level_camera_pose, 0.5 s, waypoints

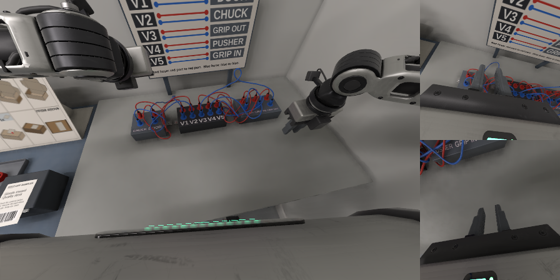R 258 356 269, -3 99 14, 98 0 20, 23. L -194 213 349, -17 61 77, 98 0 22, 23. Base. Head -3 57. Camera 465, 0 84 54, 100 0 0
R564589317497599514598500520023 L451553337483561577598500522023 B500500500 E500500

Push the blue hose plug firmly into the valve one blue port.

L474565326483559579598500521023 E500499
